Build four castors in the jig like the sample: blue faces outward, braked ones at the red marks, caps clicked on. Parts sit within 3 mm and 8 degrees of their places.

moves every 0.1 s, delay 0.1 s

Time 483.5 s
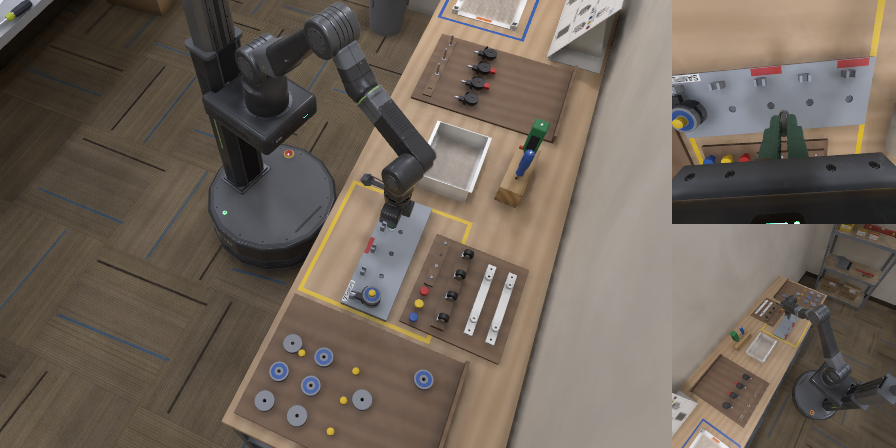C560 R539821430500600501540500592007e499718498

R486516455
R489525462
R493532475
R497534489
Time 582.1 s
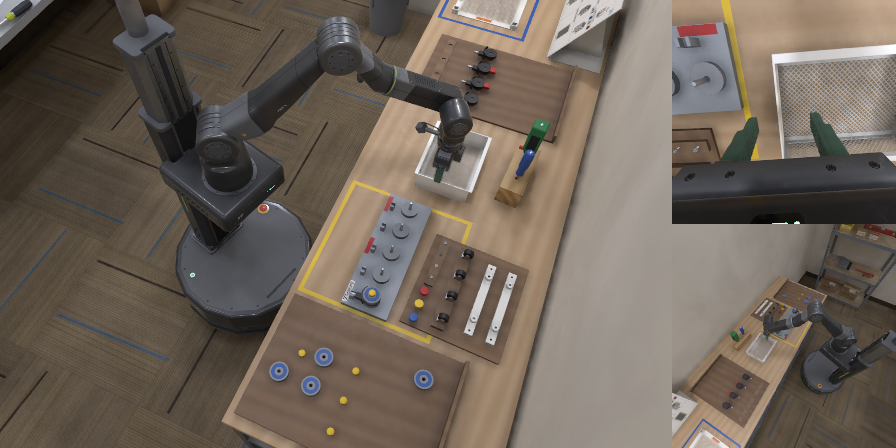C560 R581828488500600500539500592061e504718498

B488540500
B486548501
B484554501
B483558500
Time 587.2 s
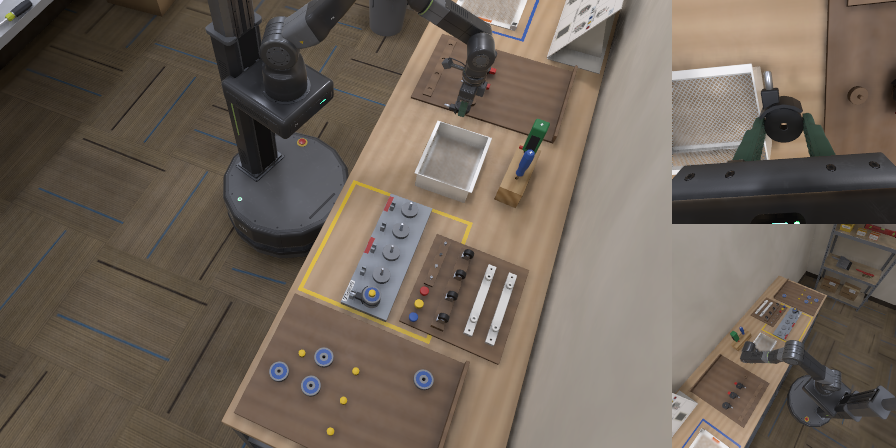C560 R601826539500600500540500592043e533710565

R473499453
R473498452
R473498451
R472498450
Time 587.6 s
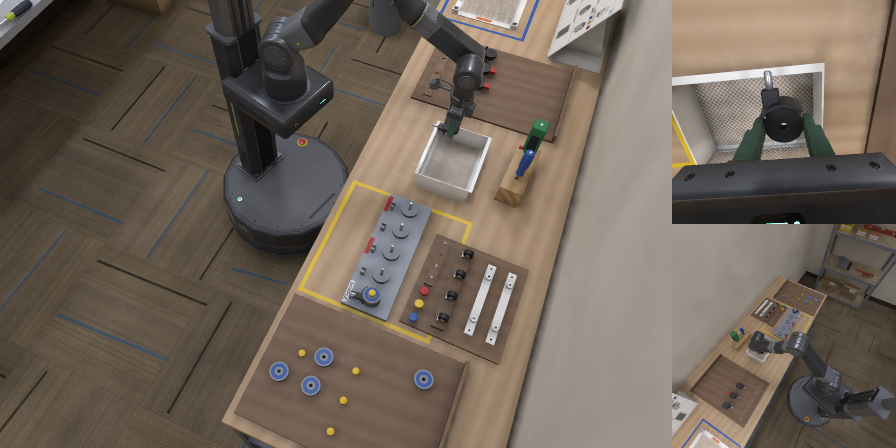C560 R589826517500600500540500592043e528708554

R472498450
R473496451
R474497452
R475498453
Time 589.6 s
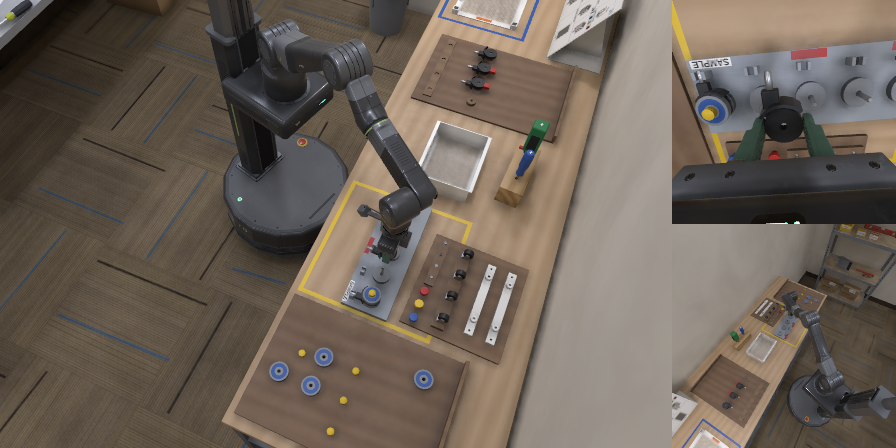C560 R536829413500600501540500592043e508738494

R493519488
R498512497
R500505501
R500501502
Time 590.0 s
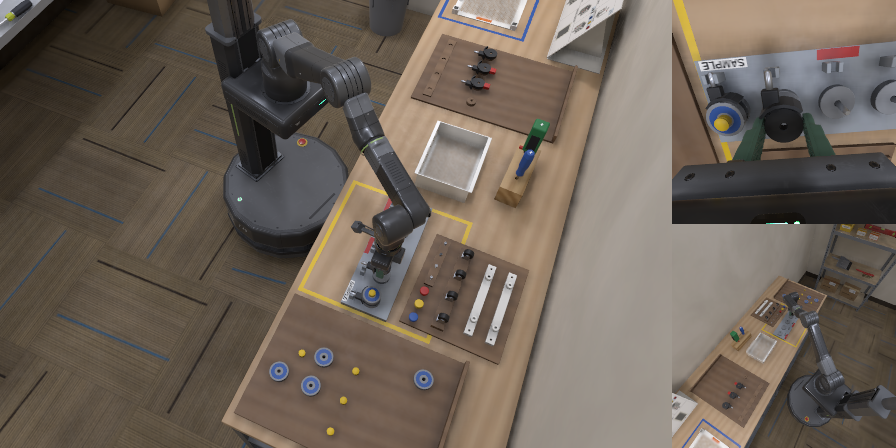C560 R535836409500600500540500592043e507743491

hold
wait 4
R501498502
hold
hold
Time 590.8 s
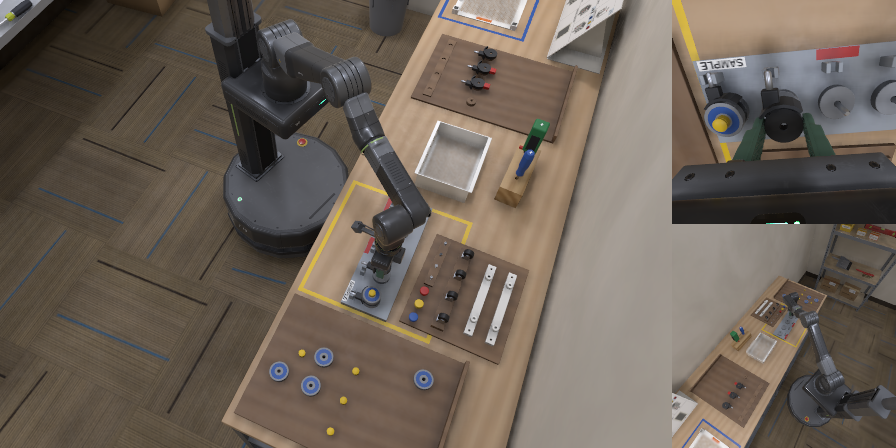C560 R535836409500600500540500592043e508743491

hold
R500500501
hold
R499501500
R499501500
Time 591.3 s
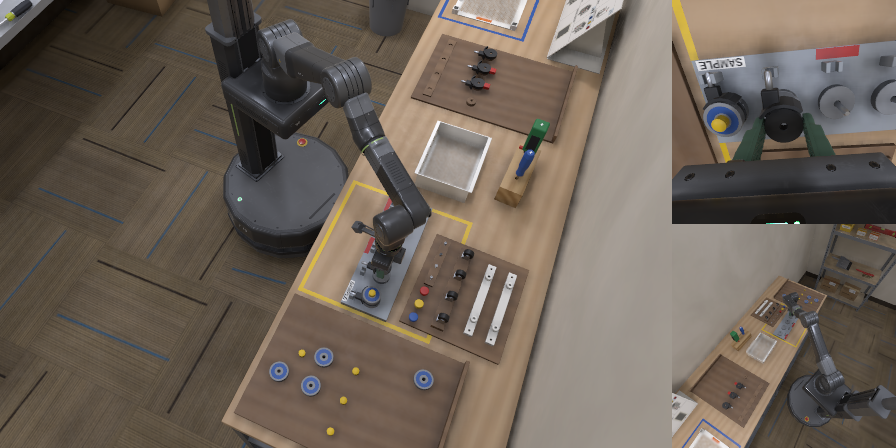C560 R535836409500600500540500592043e508743491

R499502501
R500503502
R500503502
R499502502
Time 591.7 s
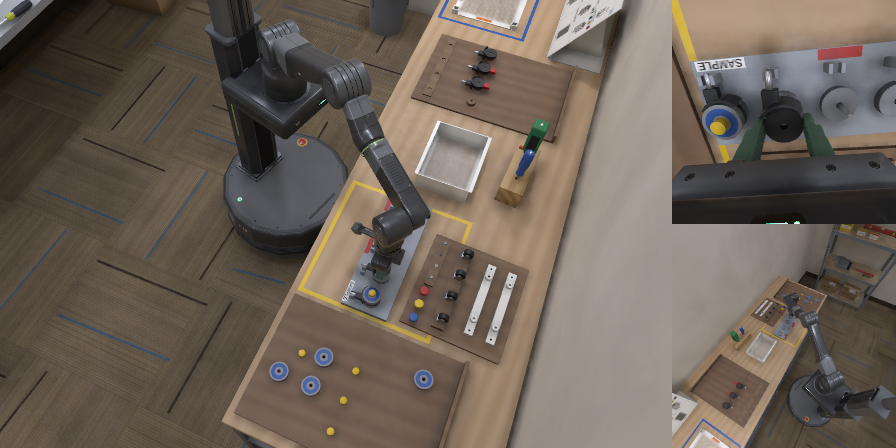C560 R535838409500600500540500592043e508744491

R499501501
hold
hold
hold
R500496502
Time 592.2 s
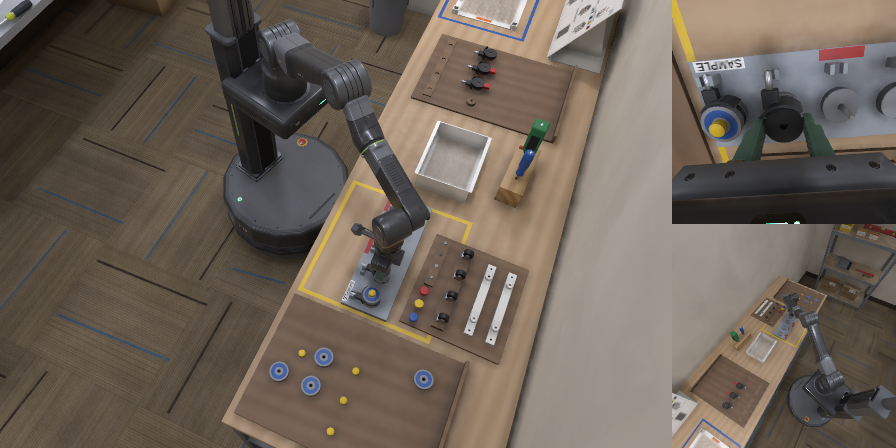C560 R535839409500600500540500592043e508744491

R500493502
R501494502
hold
R501501501
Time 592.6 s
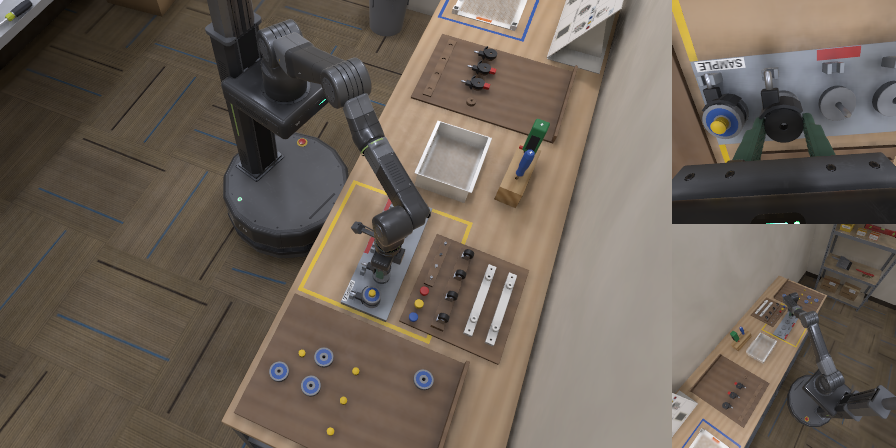C560 R535837409500600500540500592043e508744491

R500502501
R500502502
R499502502
hold
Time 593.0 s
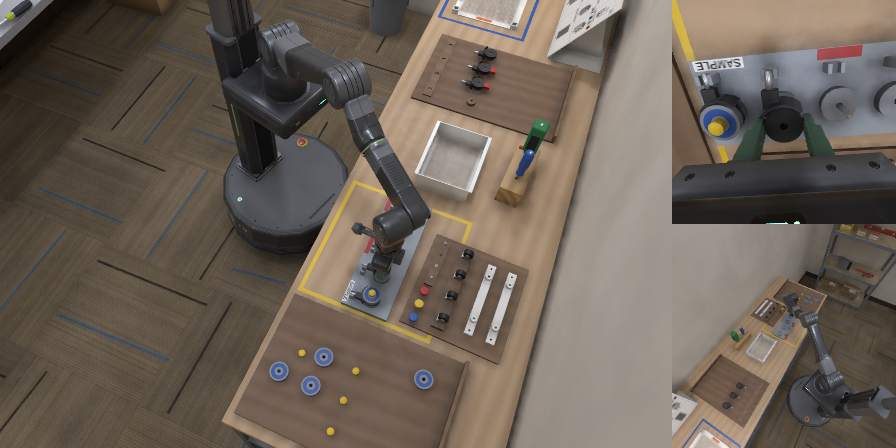C560 R535838409500600500540500592043e508744491

hold
hold
R500503501
R500508501
R500512501
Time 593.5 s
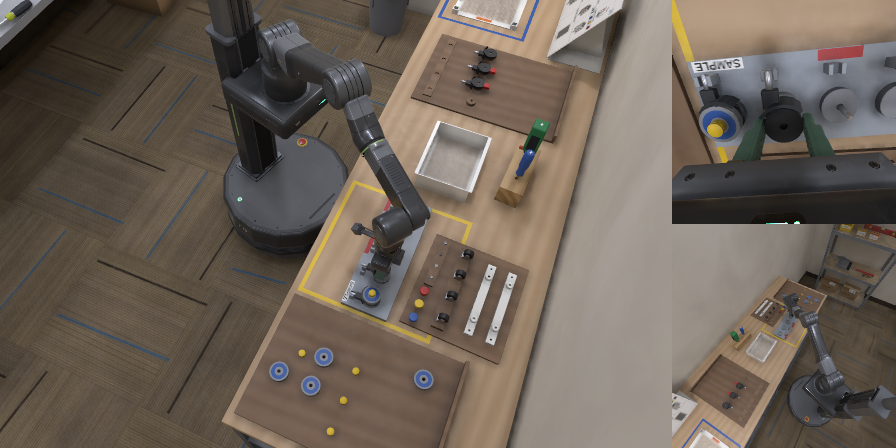C560 R535840409500600500540500592043e508745490

R500513501
R500510501
R500505501
R500502502
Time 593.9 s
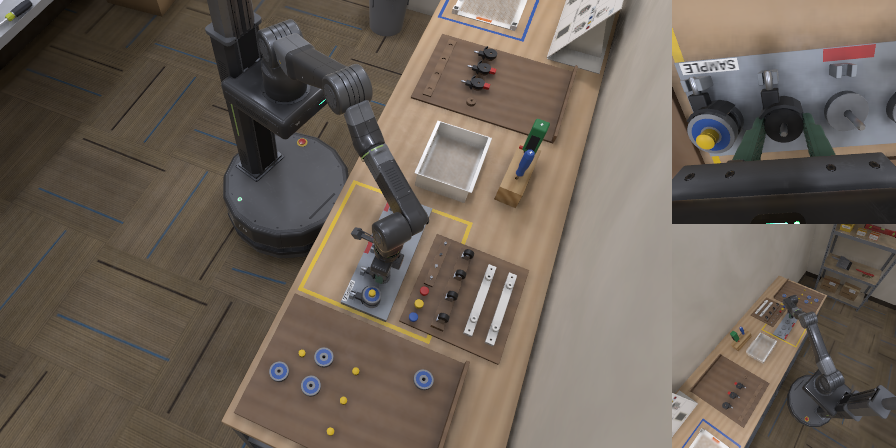C560 R535845409500600500540500592043e509748489

R500501502500500500514
R500500502500500500513
hold
hold
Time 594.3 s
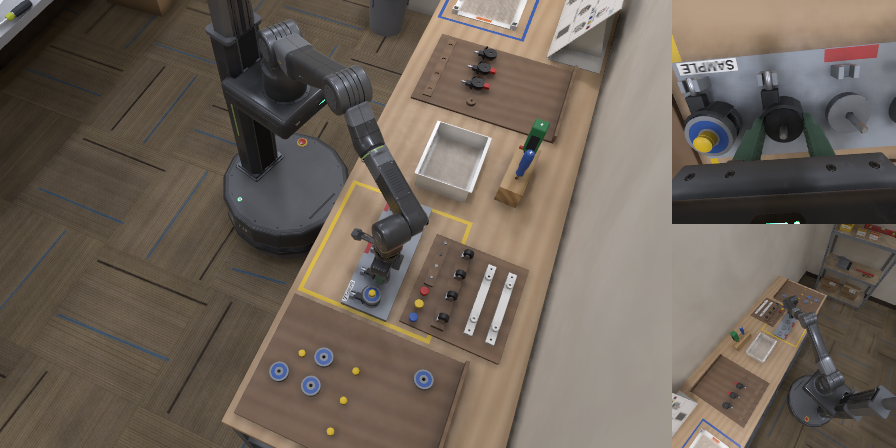C560 R535846409500600500540500592057e509748489

hold
hold
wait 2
R500493501
R500485501
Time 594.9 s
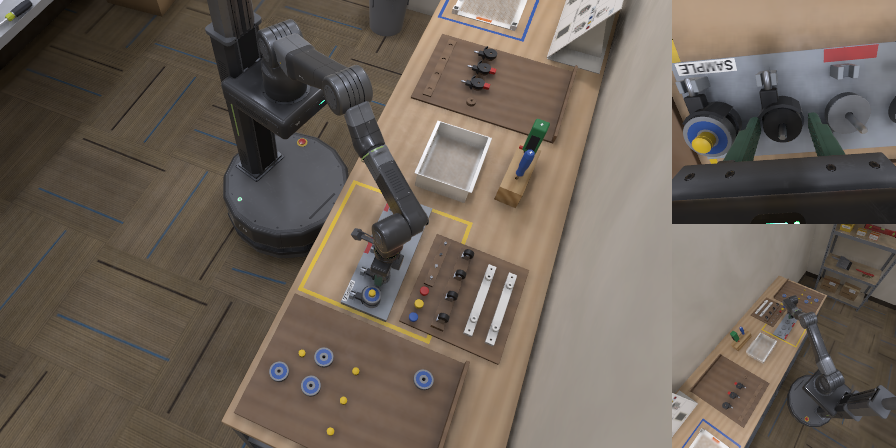C560 R535845409500600500540500592056e509747490

R500474503
R502466507500500500505
R509469519
R517476531
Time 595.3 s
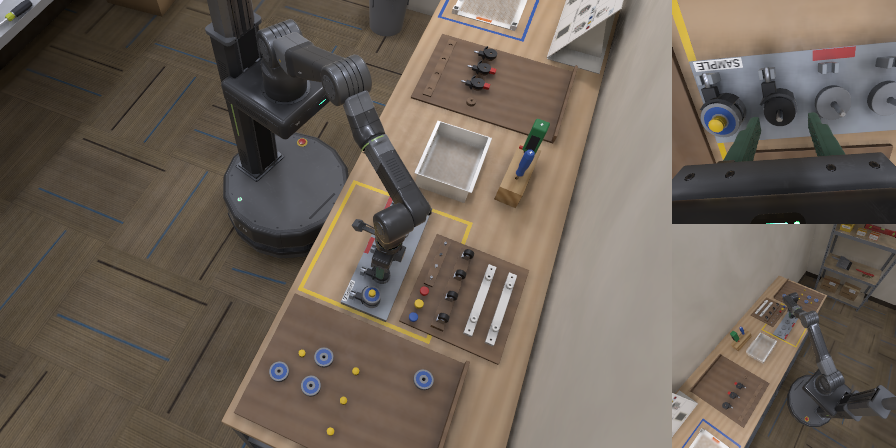C560 R537833413500600500540500592061e508739494

R522485541
R522491546
R522496548
R522498549
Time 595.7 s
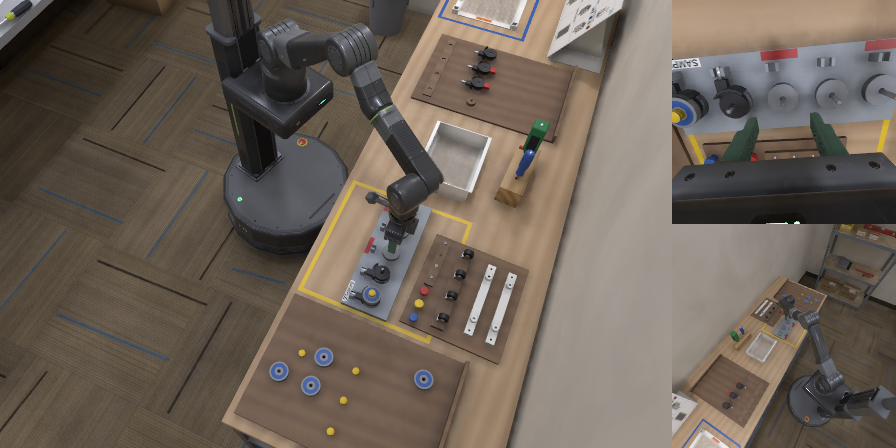C560 R546829432500600500540500592061e512726506

R524499550
R525499550
R523499548
R521499547
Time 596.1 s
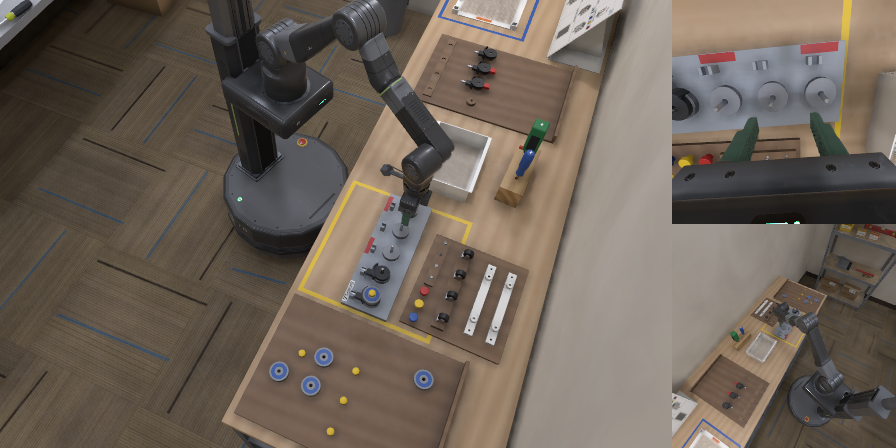C560 R557829453500600500540500592061e516717518

R522500547
R524500548
R526500548
R526500548
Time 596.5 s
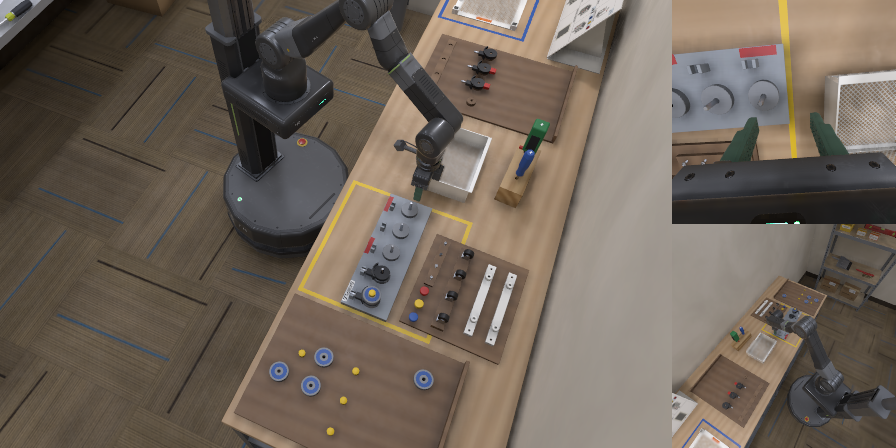C560 R567829474500600500540501592061e521713530

R525500548
R524500549
R524501550500499499500
R525500550
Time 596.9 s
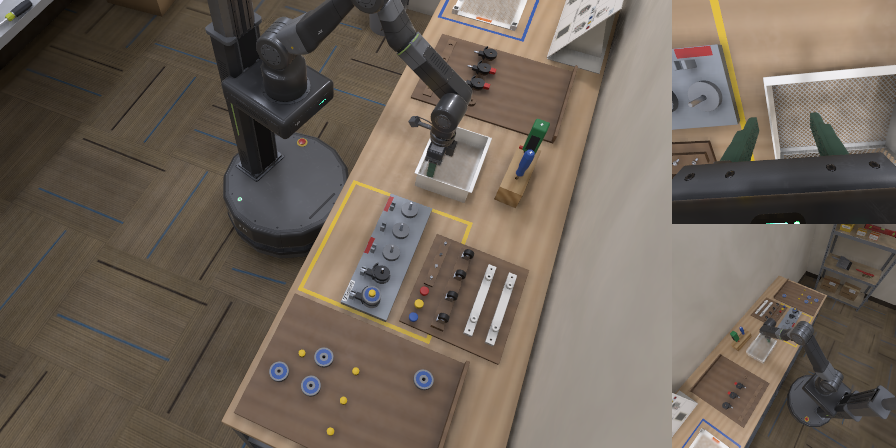C560 R578829496500600499540501592061e525710542

R525498548
R524497547
R523497547
R523498547
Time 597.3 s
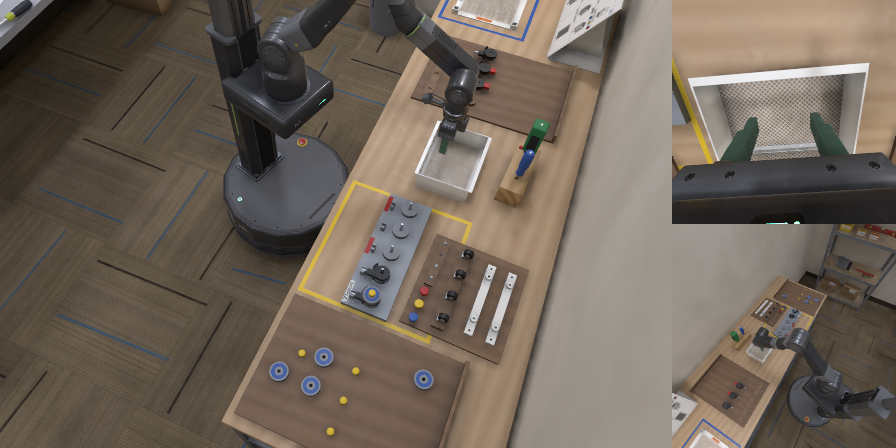C560 R589829517500600499539501592061e529709554

R523498547
R523498547
R521500548
R521501548
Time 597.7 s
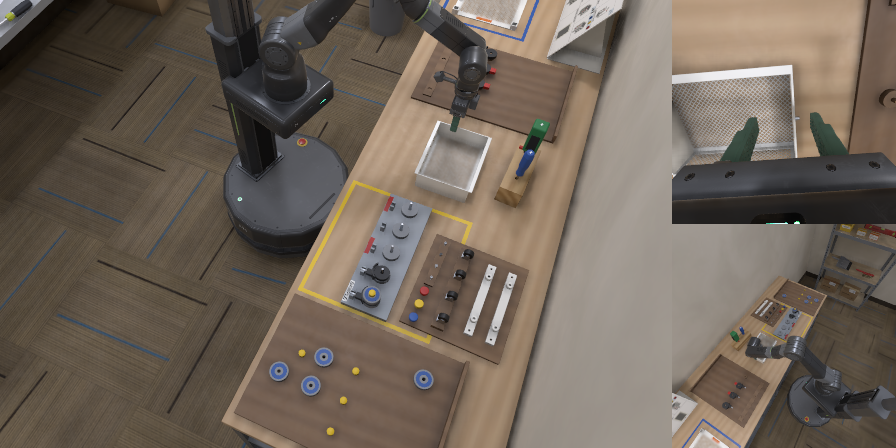C560 R599829538500600499539501592061e533710565

R523500548
R524499547
R524498548
R523498549
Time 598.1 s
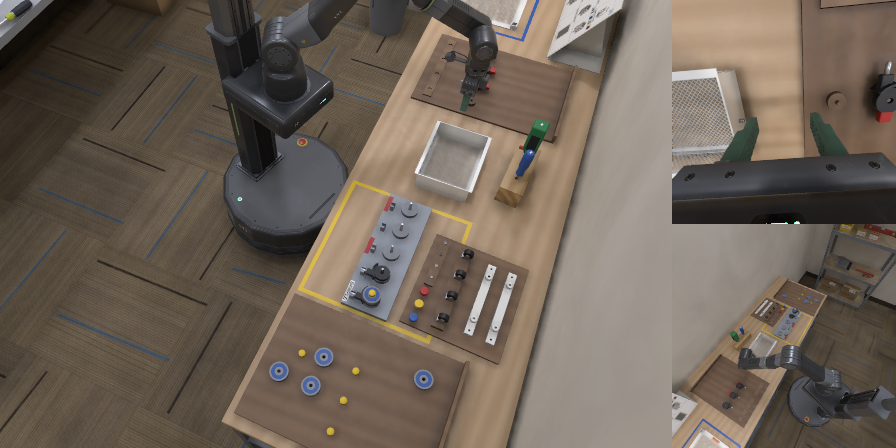C560 R610829559500600499539501592061e538714576

R522499548
R522502546
R521506546
R519511545
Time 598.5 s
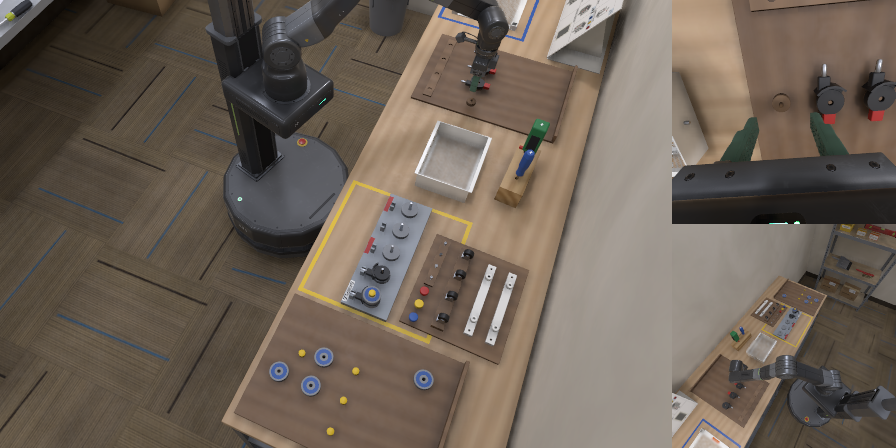C560 R620830580500600499539501592061e543720587

R516518537
R512523526
R506521512
R500514503
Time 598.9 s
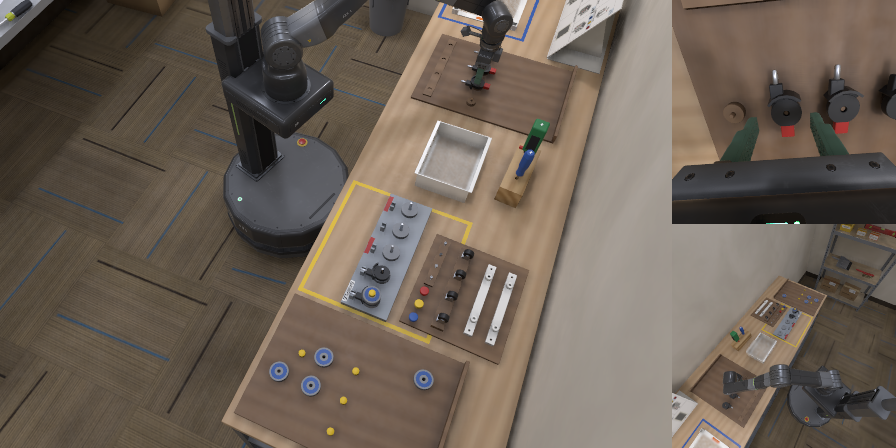C560 R626839593500600499539501592061e548729594

R499506499
hold
R499499500500499500500
hold
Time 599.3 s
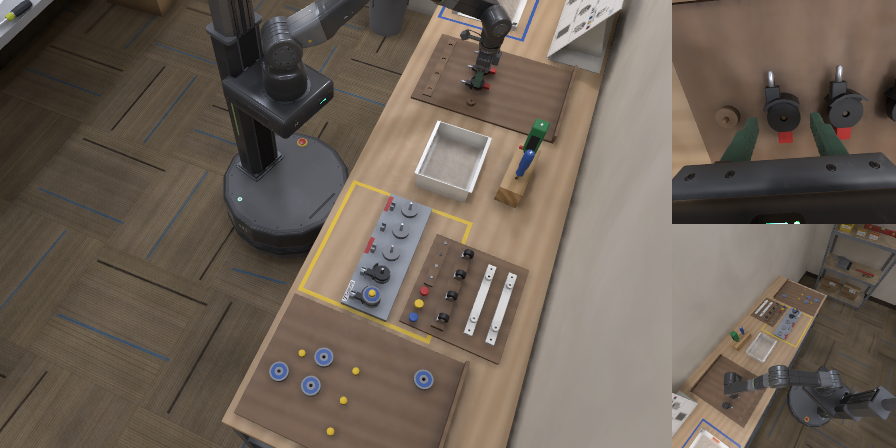C560 R626841592500600500539500592061e549730594

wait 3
R498499499
R497499498
hold
hold
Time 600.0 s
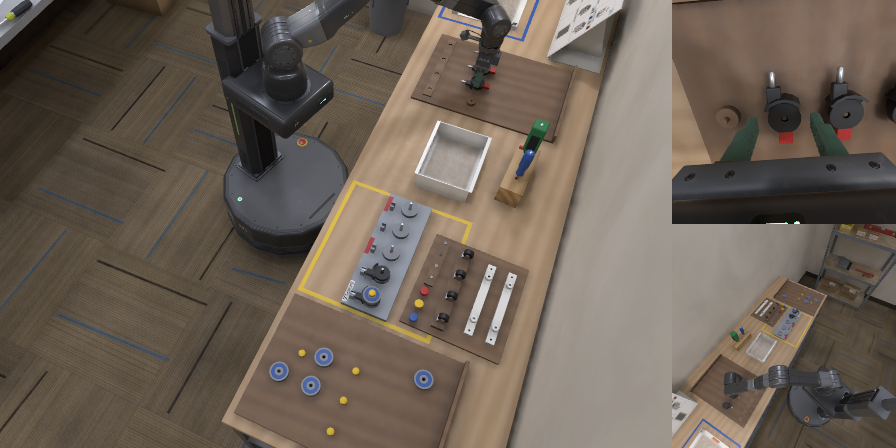C560 R625841592500600500539500592061e549729594

hold
R500502500500501500500
R501506499
R500511499500501500500
R499514500
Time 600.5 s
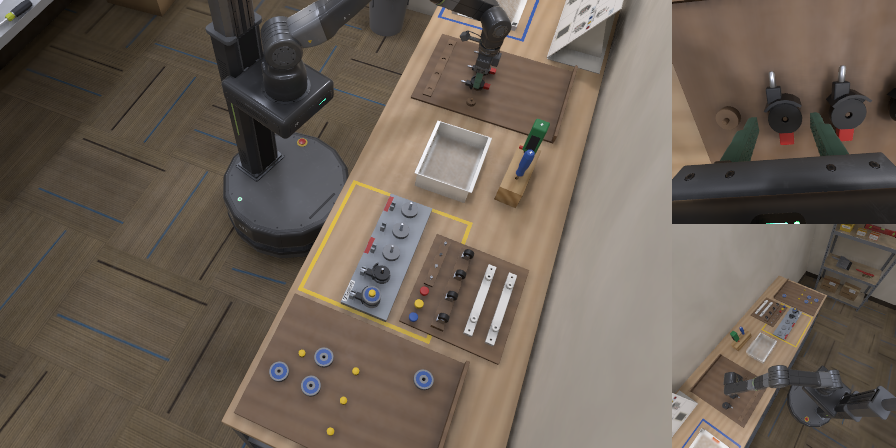C560 R626843592500600500540501592061e550732594

R499511500
R500506500
hold
hold
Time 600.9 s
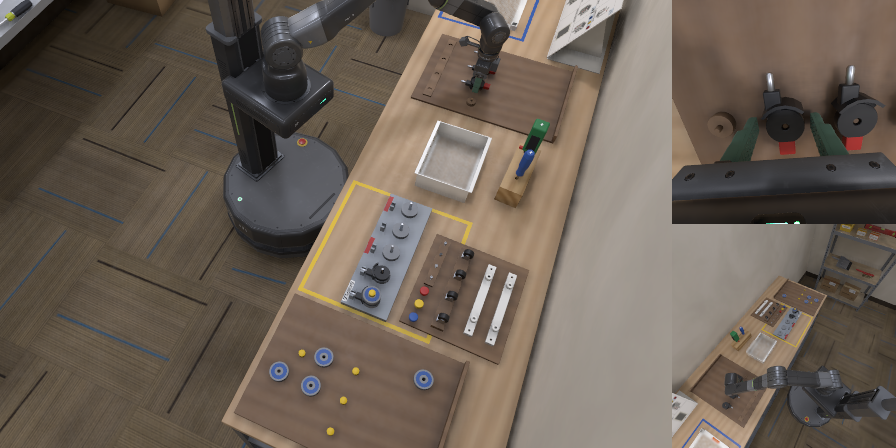C560 R626848592500600500540501592061e551734594

R498499500500500500469
hold
hold
hold
hold
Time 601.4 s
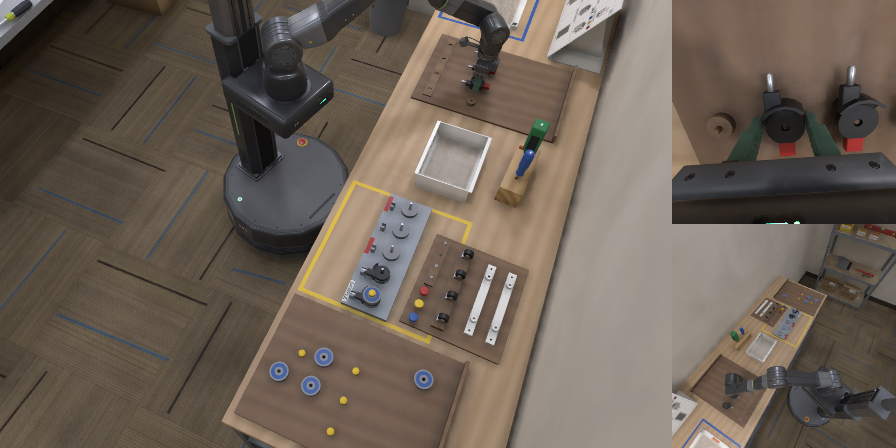C560 R626848592500600500540501592043e551734594

hold
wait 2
R499493500
R499485499
R498472496
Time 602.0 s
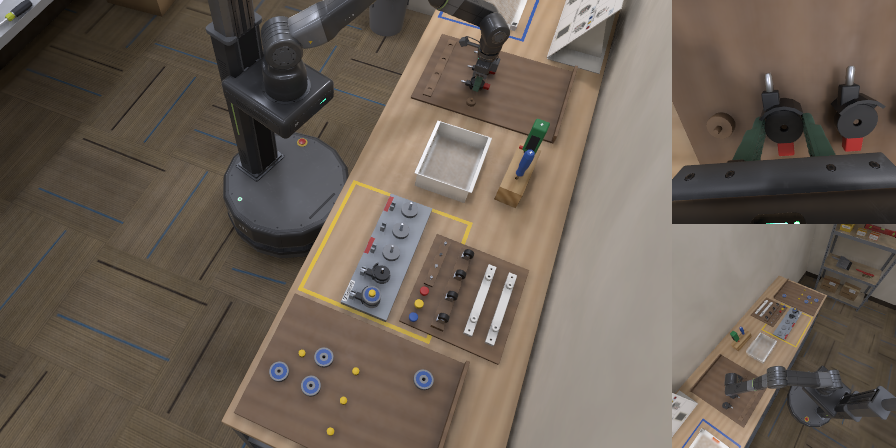C560 R626846592500600500540501592043e550732594

R496462492
R489459481
R482464469
R477476460
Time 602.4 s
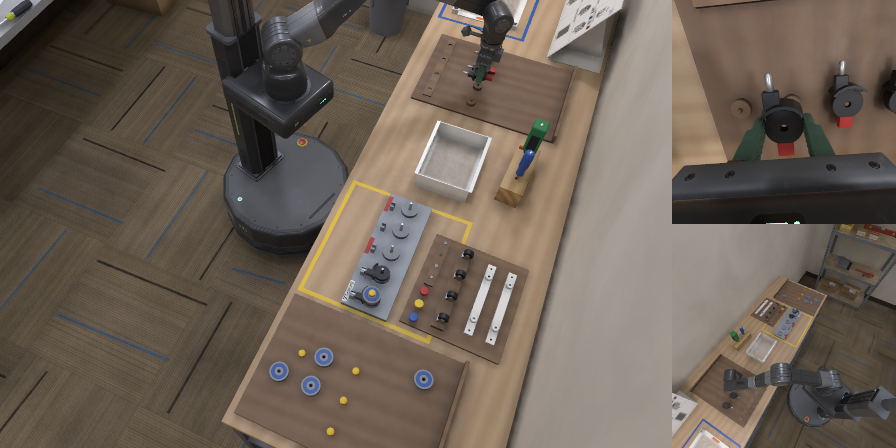C560 R623831586500600500540500592043e543721589

R474487456
R472494453
R472497452
R472498452
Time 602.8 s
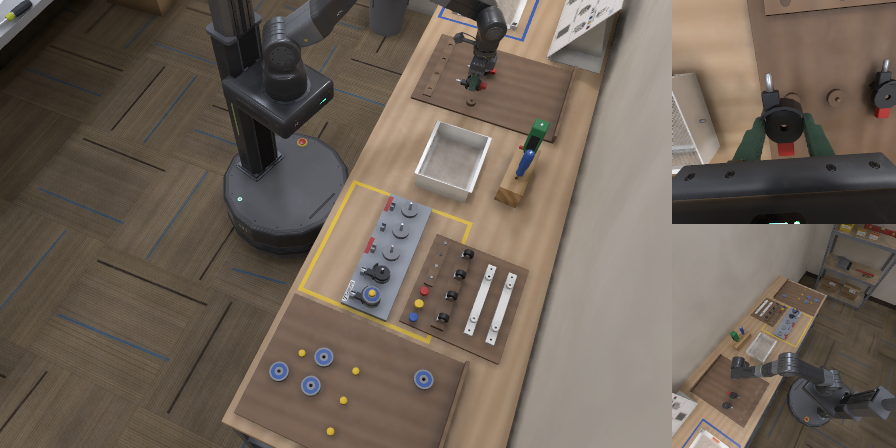C560 R612826566500600500540500592043e537713578

R473498452
R473499451
R473500449
R473499450
